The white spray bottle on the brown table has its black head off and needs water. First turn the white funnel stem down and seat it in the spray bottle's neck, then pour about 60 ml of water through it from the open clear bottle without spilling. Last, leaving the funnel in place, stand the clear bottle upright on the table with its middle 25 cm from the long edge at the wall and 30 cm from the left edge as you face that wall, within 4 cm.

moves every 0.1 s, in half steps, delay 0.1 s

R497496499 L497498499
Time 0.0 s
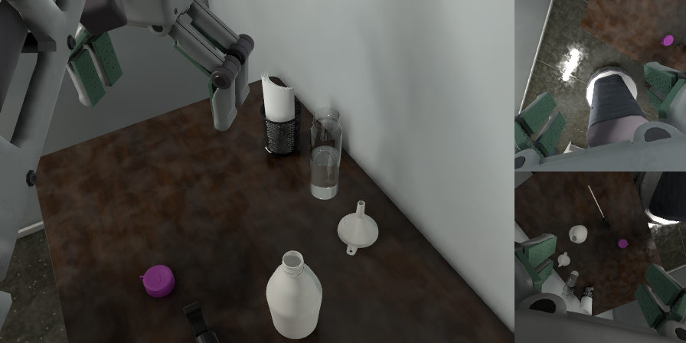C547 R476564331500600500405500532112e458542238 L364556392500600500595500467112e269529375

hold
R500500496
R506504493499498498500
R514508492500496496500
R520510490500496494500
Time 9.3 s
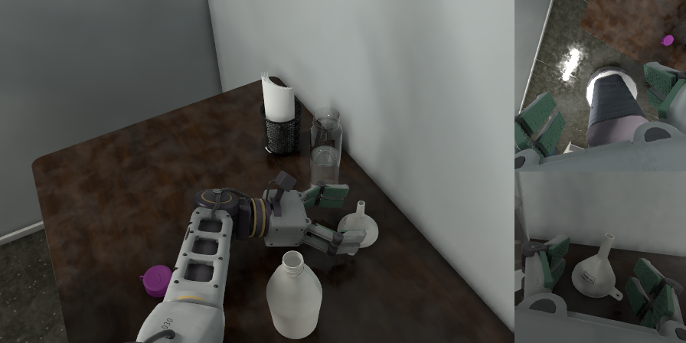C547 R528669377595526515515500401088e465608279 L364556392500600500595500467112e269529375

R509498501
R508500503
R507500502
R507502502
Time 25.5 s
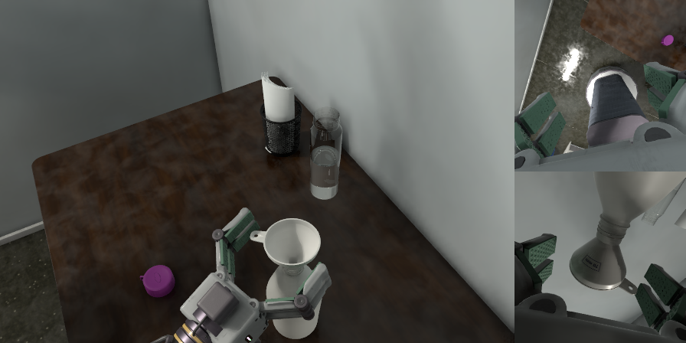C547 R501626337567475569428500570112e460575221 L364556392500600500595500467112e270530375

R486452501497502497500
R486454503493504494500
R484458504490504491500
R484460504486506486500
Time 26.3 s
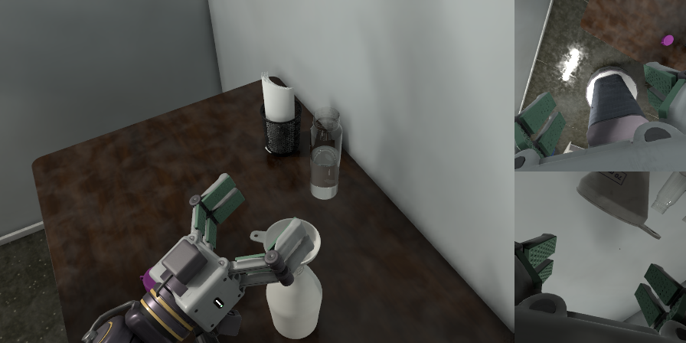C547 R495610339569477568435520573112e456569214 L364556392500600500595500467112e270530375

R480474514472510479500
R482478514472512479500
R484480513473512481500
R485482517473510481500
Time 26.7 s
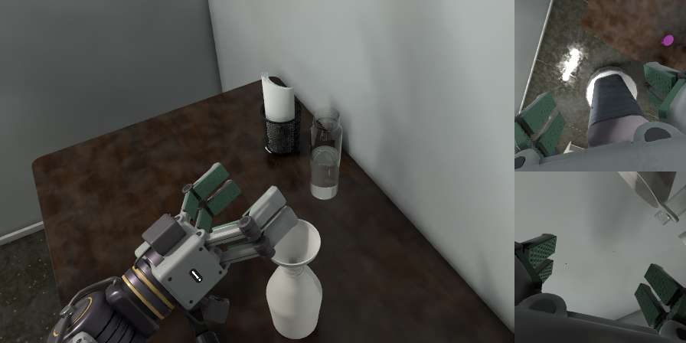C547 R492605342572481567447547571112e456568215 L364556392500600500595500467112e270530375

R484486519471508481500
R484490519471510481500
R484492519473510481500
R487494522473508481500
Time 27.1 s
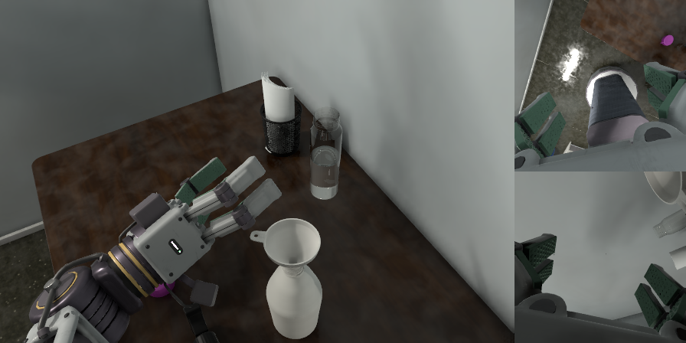C547 R489603345574484565458565563112e458569217 L364556392500600500595500467112e270530375

R490496523471508481500
R492496523471508481500
R489498521471508481497
R490500523472508483500
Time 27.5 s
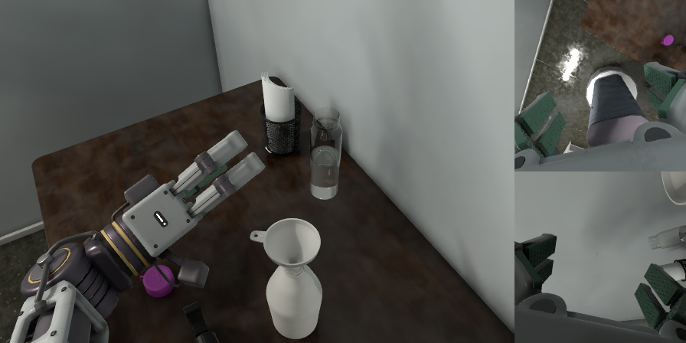C547 R487603351576488564474584548112e461572223 L364556392500600500595500467112e270530375

R491504525470508484495
R495506526469508482500
R496508527471508481497
R496508529472506483500
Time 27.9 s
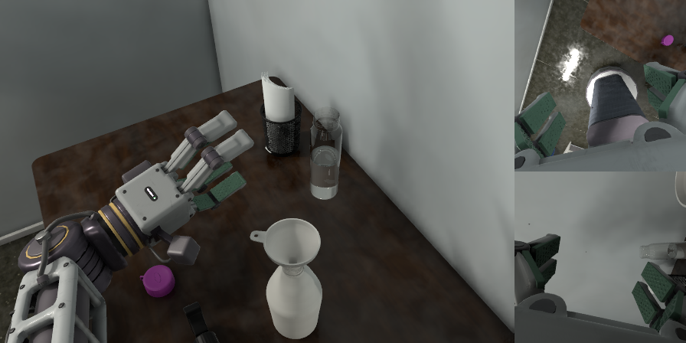C547 R486605357579492561488595529105e465577230 L364556392500600500595500467112e270530375

R496510529470506484497
R498514527470506484500
R498516527470506484497
R500518528470504484500
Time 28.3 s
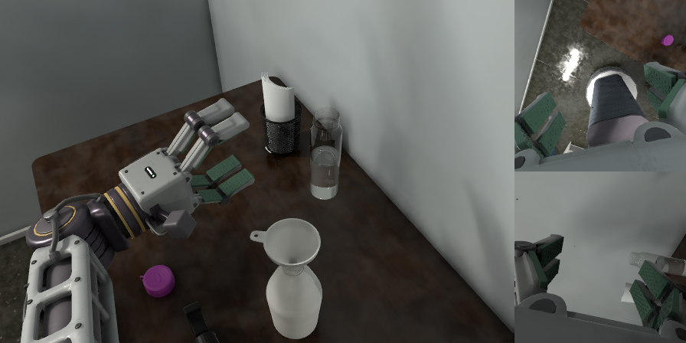C547 R486608363581495559500600508099e467582238 L364556392500600500595500467112e270530375

R501520530469504482496
R505522528470504484500
R505524530468504485497
R505522530468504485500
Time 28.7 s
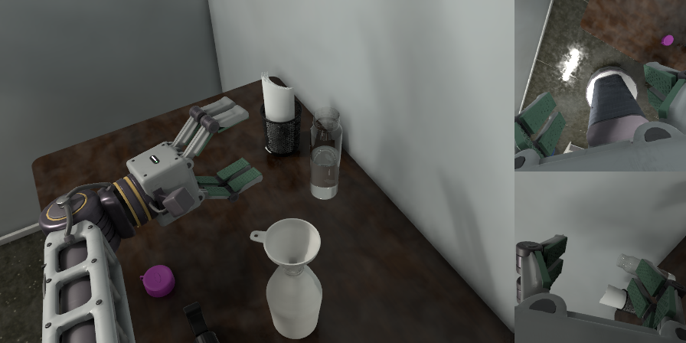C547 R487612369582498557511599488093e469586243 L364556392500600500595500467112e270530375

R505522530470504484497
R507526529470504484500
R508528527469504486500
R508528527469502486500
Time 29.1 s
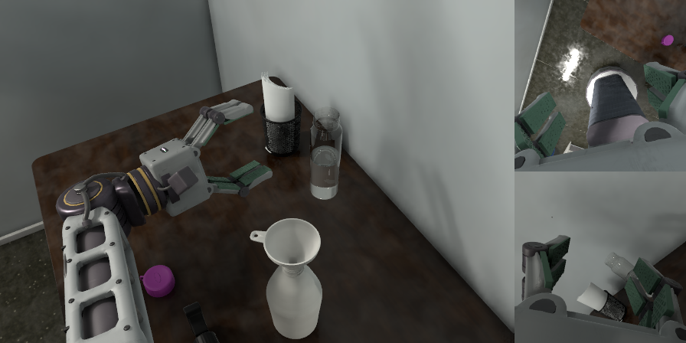C547 R489619376584502554523590462088e470592253 L364556392500600500595500467112e270530375

R508528527469502486500e501514536
R510528526469502486500
R512526525468502485500
R514532525466500485500
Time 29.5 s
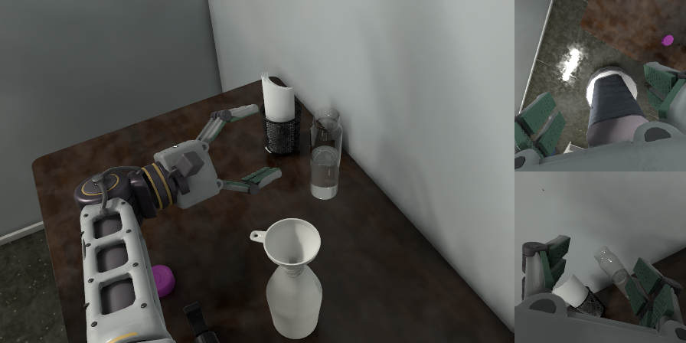C547 R492625381585505552529578445088e470595258 L364556392500600500595500467112e270529375

R514530525469500486500
R515530522470502488500
R515530522470502488500
R519532521467500487500
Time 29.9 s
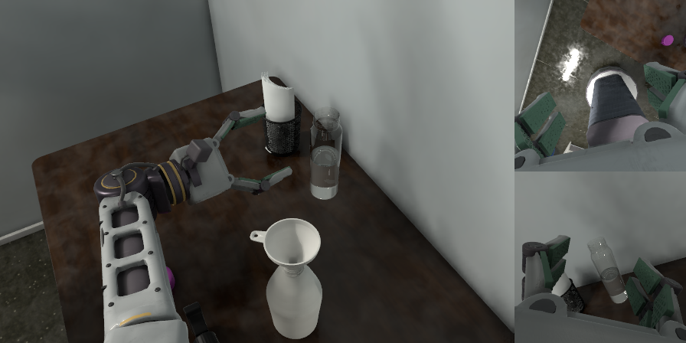C547 R495632387586508550536560428088e469598264 L364556392500600500595500467112e270529375

R518532519467500487500
R516532519467500487500
R514528518468498489500
R515528516468498489500
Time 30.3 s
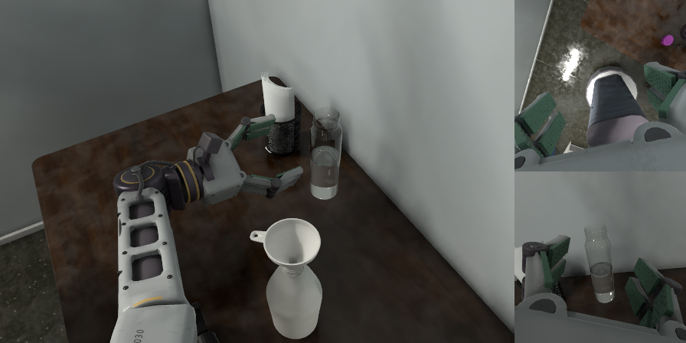C547 R500641392588512547540534415088e468601272 L364556392500600500595500467112e269529375

R514528514470498488500
R513526512472498489500
R513520510476500492500
R509514507480500493500
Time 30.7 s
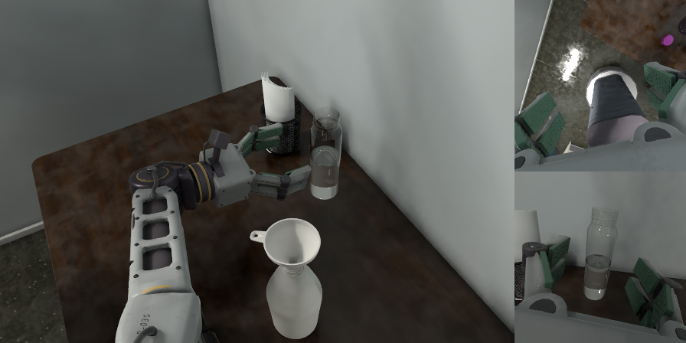C547 R503647395588515545543514411088e467603275 L364556392500600500595500467112e269529375

R507512506485498495500
R503510503490498497500
R503506503493500498500
hold
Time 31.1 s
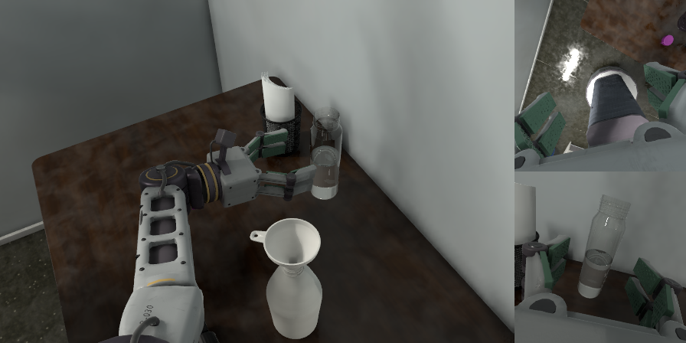C547 R505651396588517543544502410088e466604278 L364556392500600500595500467112e269529375

R500498500
R499496498
hold
hold
R503496501500500500497
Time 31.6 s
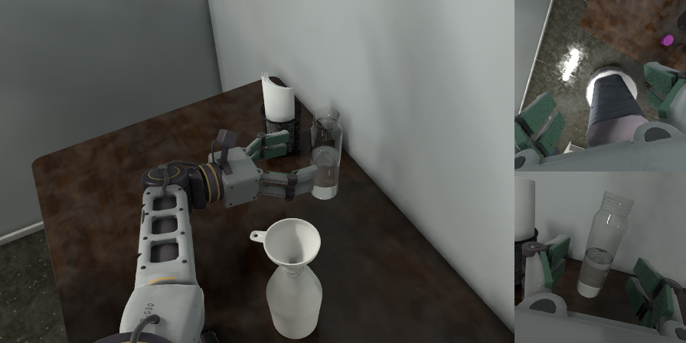C547 R506651397589518543544500410088e466604279 L364556392500600500595500467112e269529375

R508498503500500500495e499496513
R517500506
R523502510500500500497
R527502515
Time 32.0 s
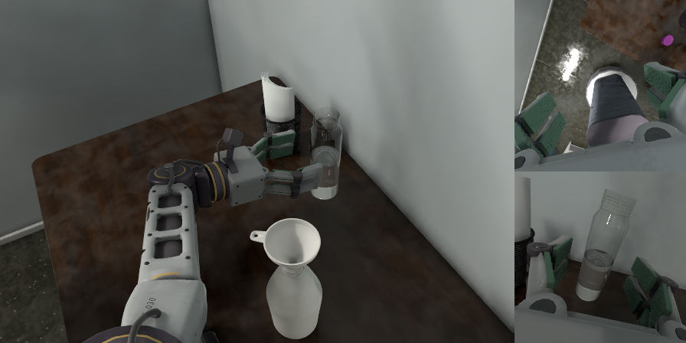C547 R509652398589518543544500410081e466603280 L364557392500600500595500467112e270530375

R528502517
R532500515
R533502513500500500495
R529502514
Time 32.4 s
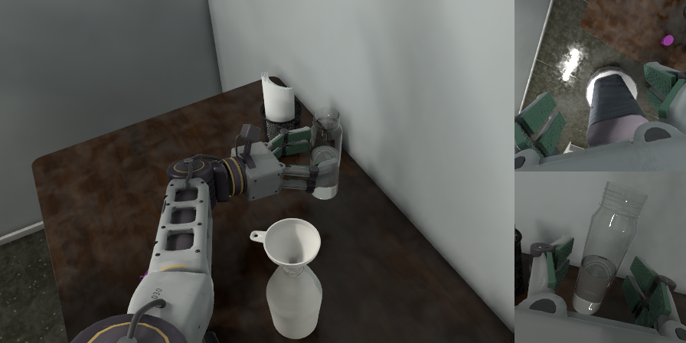C547 R516653402589518543543500410077e465604283 L364556392500600500595500467112e270530375

R526500511500498500497
R518498508
R512496504
R504496500
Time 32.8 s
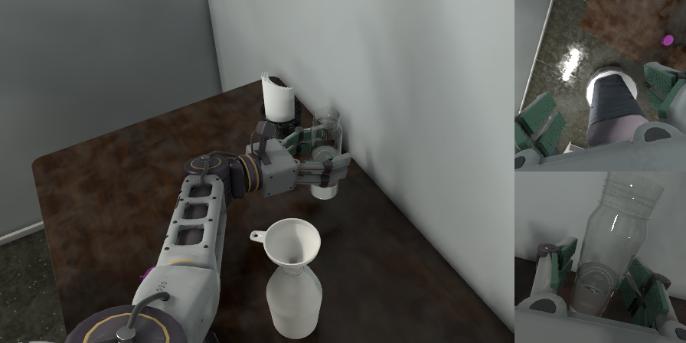C547 R521654404588518543544500410072e464605286 L364556392500600500595500467112e269530375

hold
R497496499
R497496499500500500492
hold
hold
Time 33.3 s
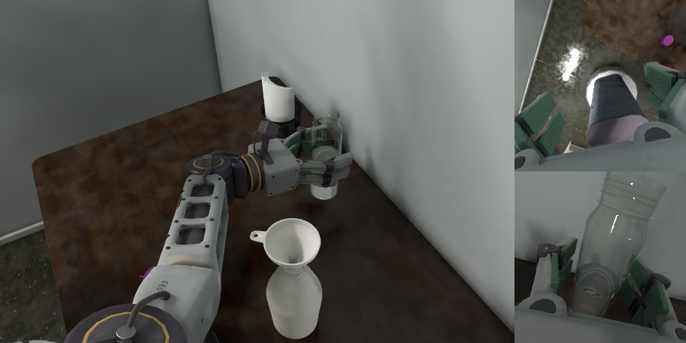C547 R522654404588518543544500410071e464605286 L364556392500600500595500467112e269530375

hold
R497494499499500498494
hold
hold
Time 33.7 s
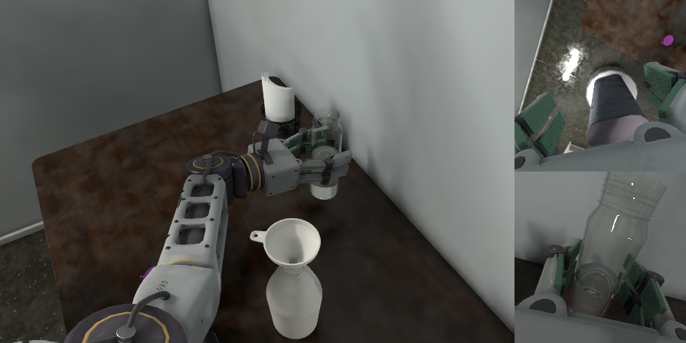C547 R522654404588518543544500410058e464605286 L364556392500600500595500467112e269530375

R499496498
R499496498502500499495
hold
hold
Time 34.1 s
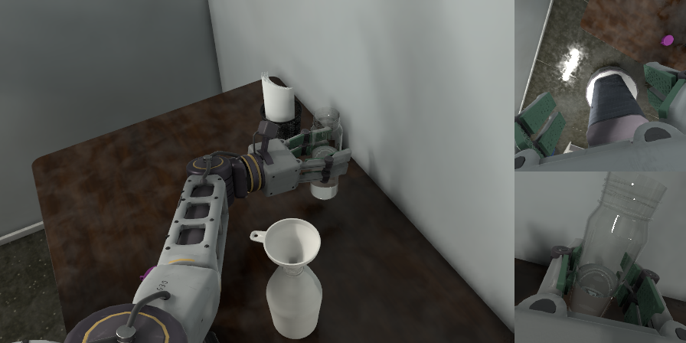C547 R522654404588517543544500410053e464605286 L364556392500600500595500467112e269530375

hold
R497496499500500500492
hold
hold
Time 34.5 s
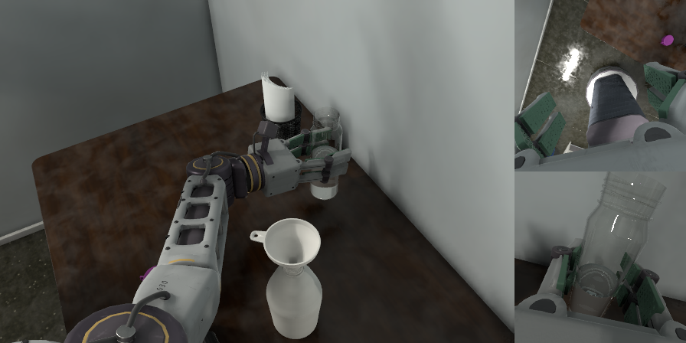C547 R522654404588517543544500410053e464605286 L364556392500600500595500467112e269530375

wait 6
R497494499
R497490497
R497486497
R497480497
R495478498
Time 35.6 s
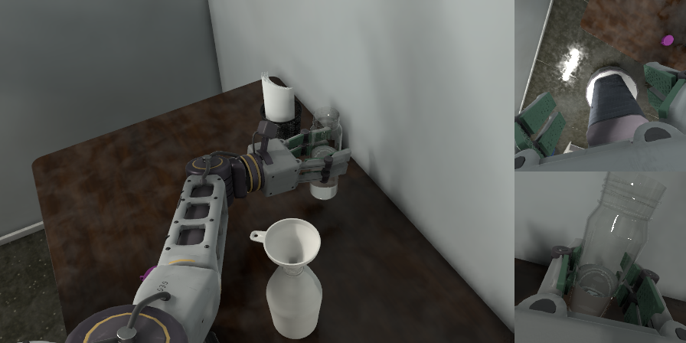C547 R522654404588517543544500410053e464605285 L364557392500600500595500467112e269530375

R495476498
R492474497
R492472497500500500500
R491472495
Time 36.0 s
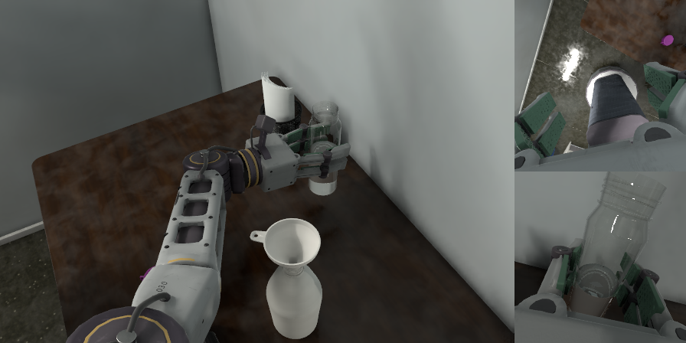C547 R520650404588517544544500410053e465603284 L364556392500600500595500467112e269530375

R491470493500498500500
R488470492
R487468490500496500500
R487468490
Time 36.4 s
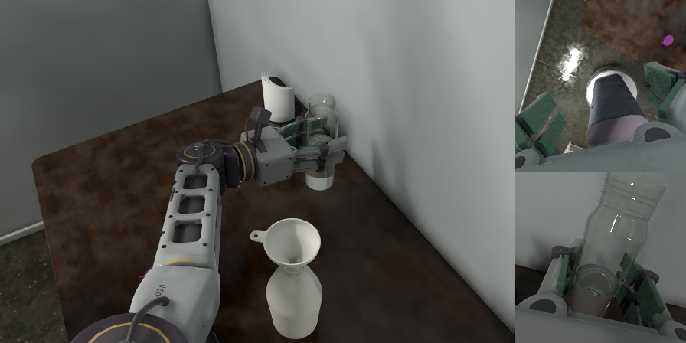C547 R519645403588518544545500411053e466601281 L364556392500600500595500467112e269530375

R486468491502496499500
R486470491502496499500
R483470489503496501500
R480470488503496501500
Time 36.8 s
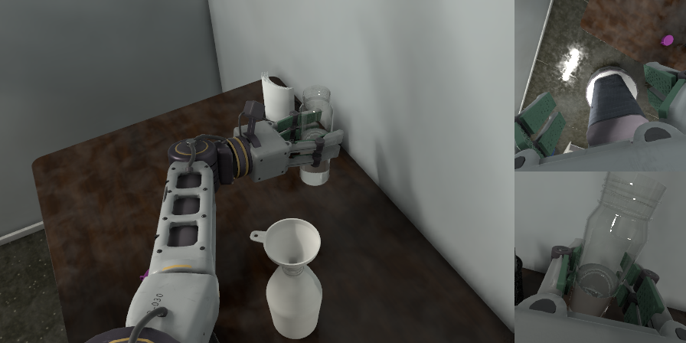C547 R516639401586518547548501412053e468599276 L364556392500600500595500467112e269530375

R478468487504494500500
R476470484505494502500
R476472482506494504500
R473474481508496503500
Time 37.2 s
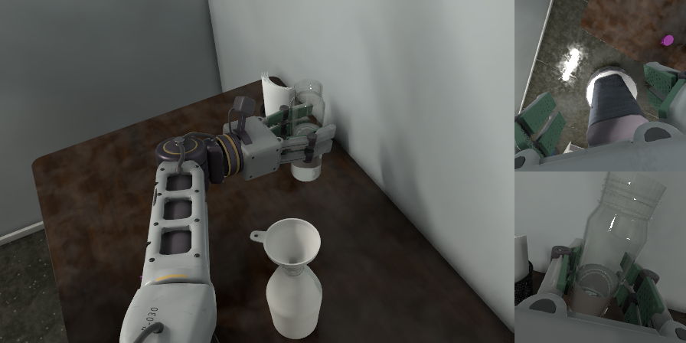C547 R513634398584518551551504414053e469597272 L364556392500600500595500467112e269530375

R472474479508494503500
R470474478509494505500
R472474477509494507500
R472476479511494506500
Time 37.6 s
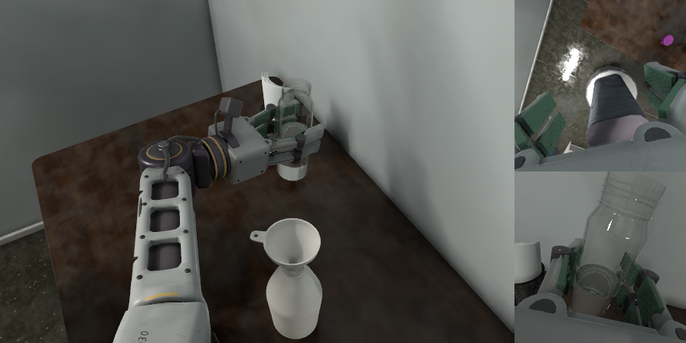C547 R507630394581517555554510417053e470594265 L364557392500600500595500467112e269530375

R473480476511494506500
R473482474511494506500
R471484475511494506500
R471484475512494508500
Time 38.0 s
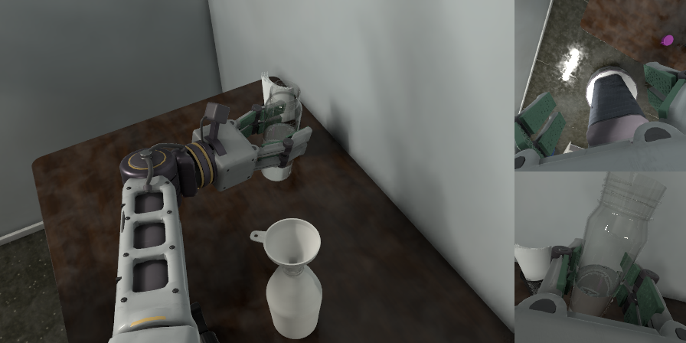C547 R502626389578517560557519420053e470591257 L364557392500600500595500467112e269530375

R472484472512494508500
R473484470513494510500
R472488472513494510500
R473492474513494510500
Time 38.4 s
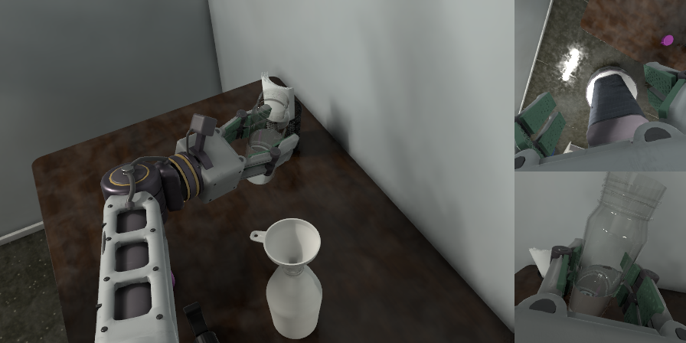C547 R495624383573517566559532426053e469587248 L364556392500600500595500467112e269530375

R473492476513494510500
R475490475513494512500
R479490474513494512500
R481492473515494511500
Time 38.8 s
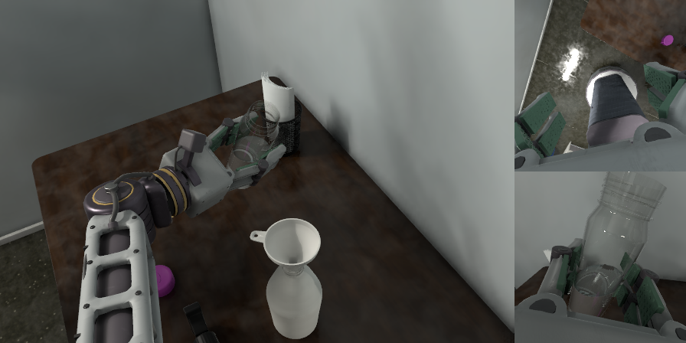C547 R491623378570516570559542431053e469585243 L364557392500600500595500467112e270530375

R482492475515496511500
R483490474513496512500
R486490475511496513500
R488494475513496512500
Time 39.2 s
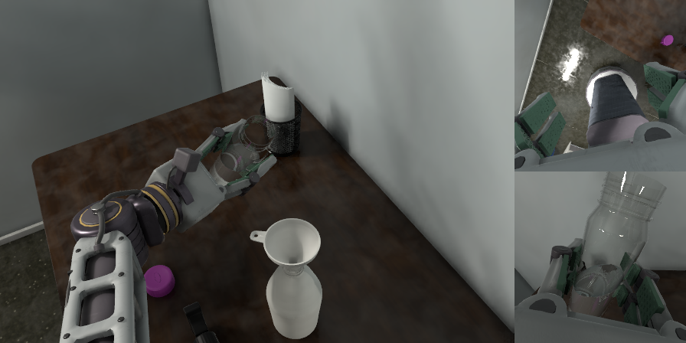C547 R487622372565515574557555439053e466581235 L364557392500600500595500467112e270530375

R490496476513496512500
R491496478513496512500
R494496479513496512500
R494498479513498512500
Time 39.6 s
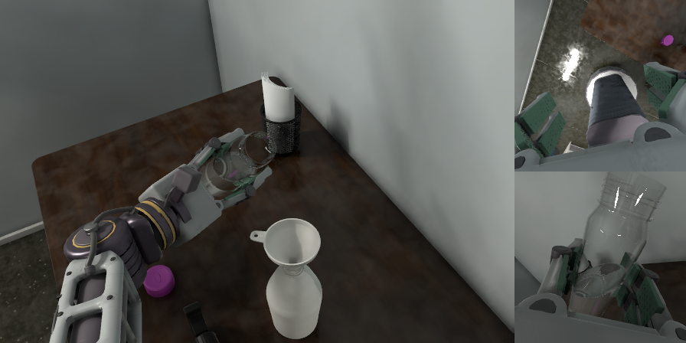C547 R485622368562513578553565446053e464577229 L364556392500600500595500467112e270530375

R494498479511498513500e493496481
R494498479511498513500e492498480
R496496480513498512500
R496498480513500512500
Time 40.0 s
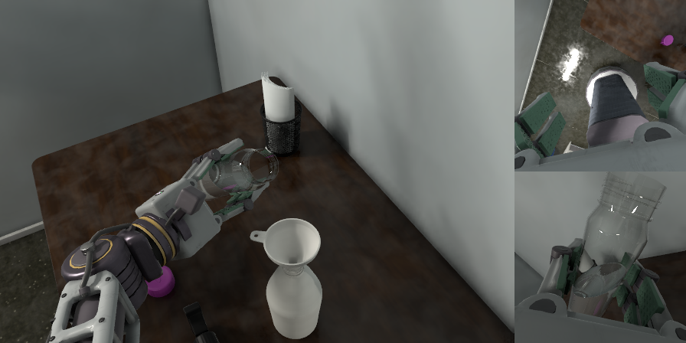C547 R485622364560512579549573453053e463576226 L364556392500600500595500467112e270530375

R499496481511500513500
R499496486511500513500
R499496487511500511500
R497498488511500511500
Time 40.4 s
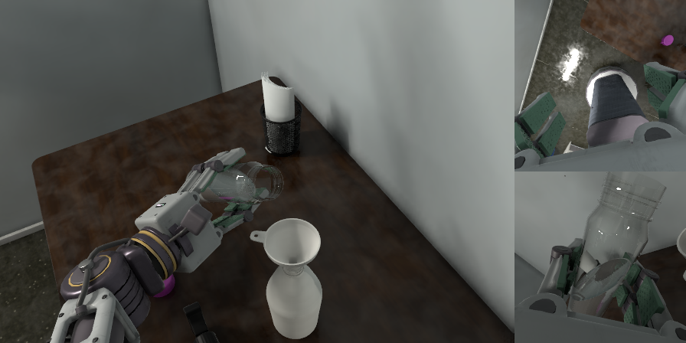C547 R485623360558510581541582460053e461575222 L364556392500600500595500467112e270530375

R500498489511500511500
R498496490510500509500
R501496491510500509500
R499496492509500507500
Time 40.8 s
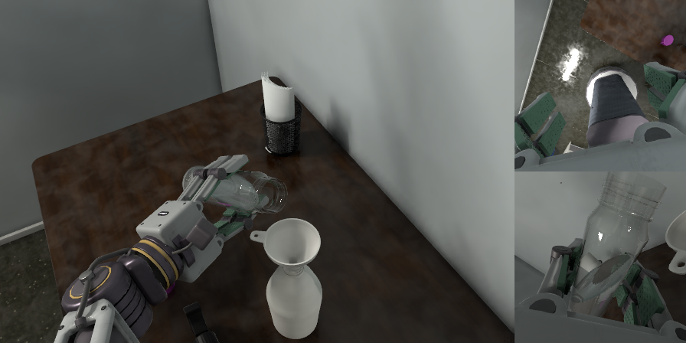C547 R485623358557509581535587466053e460574221 L364557392500600500595500467112e270530375

R502496493507500508500
R500494494507500508500
R500494496507500508500
R499496496507500506500
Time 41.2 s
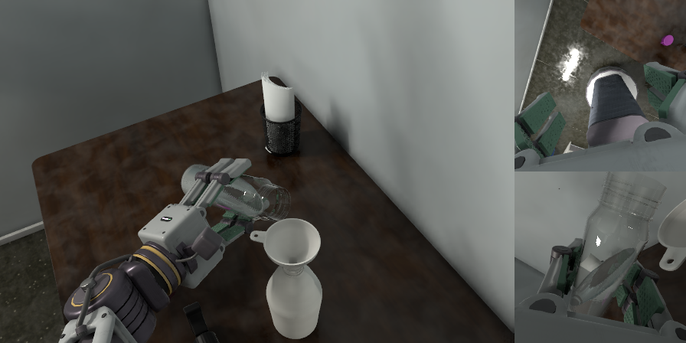C547 R485623357557507582529591472053e460574219 L364556392500600500595500467112e270530375

R499496496506500504500
R499494496504500505500
R499494496504500505500
hold
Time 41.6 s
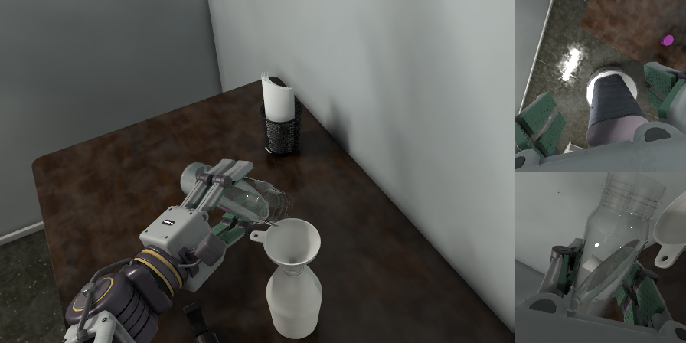C547 R486623356557507582526593475053e459574219 L364557392500600500595500467112e270530375

R497496499503500501500
hold
hold
R496496500
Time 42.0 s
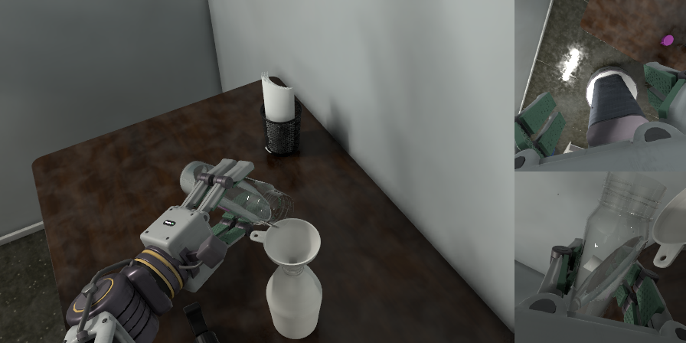C547 R486623356557506582525594476053e459574219 L364556392500600500595500467112e270530375

hold
R497496499
hold
hold
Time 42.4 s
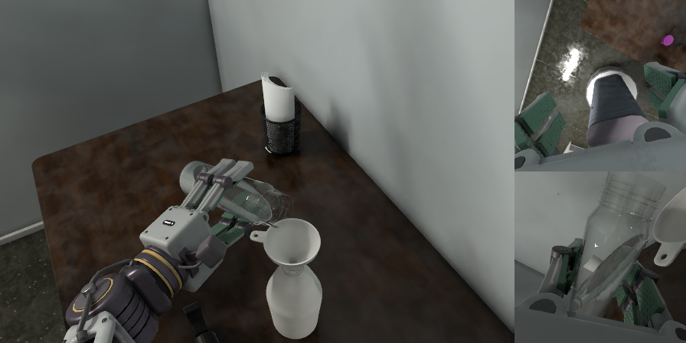C547 R486623357557506582525594476053e459574219 L364556392500600500595500467112e270530375

hold
hold
hold
hold
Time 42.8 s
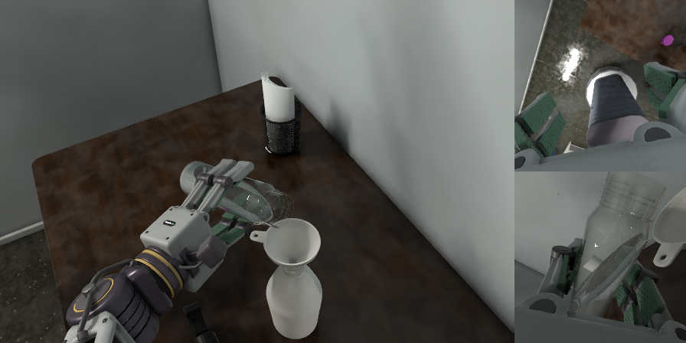C547 R486623357557506582525594476053e459574219 L364556392500600500595500467112e270530375

hold
R497494499501500502500
R497494499503500503500
R497494499503500503500
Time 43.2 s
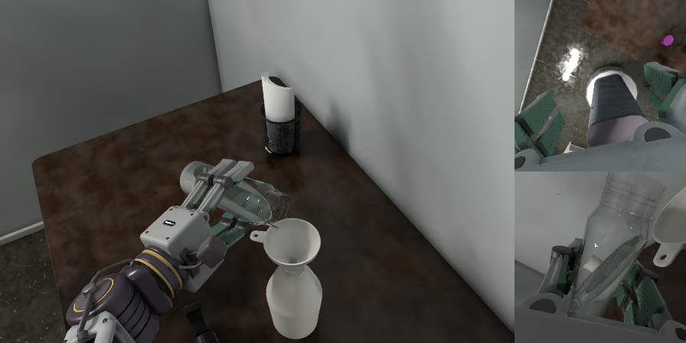C547 R486623357556506582524594476053e459574219 L364556392500600500595500467112e270530375

R497496499503500503500
R495496498504500505500
R495494498507500506500
R497494499507500506500
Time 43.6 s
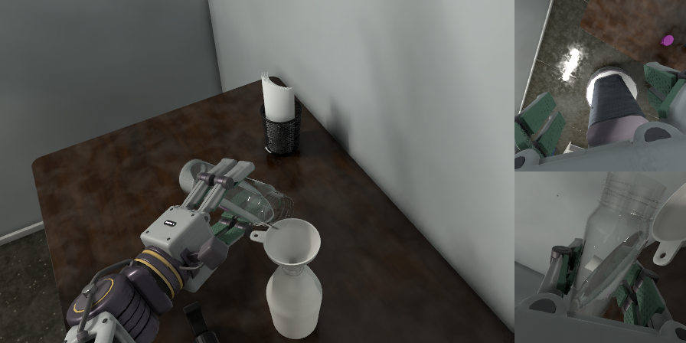C547 R486623357556506582522595478053e459574219 L364556392500600500595500467112e270530375

R497494499507500506500
R497494499506500504500
R497494499504500505500
R497494499504500505500
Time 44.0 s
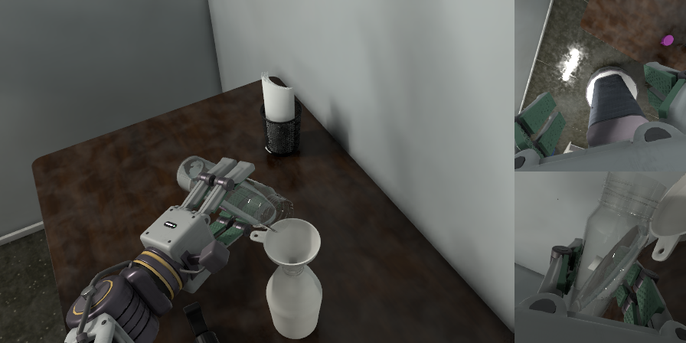C547 R485623356556504583518597483053e459575219 L364556392500600500595500467112e270530375

R497492499507500506500
R497490499506500504500
R497490499504500505500
R497492499504500505500
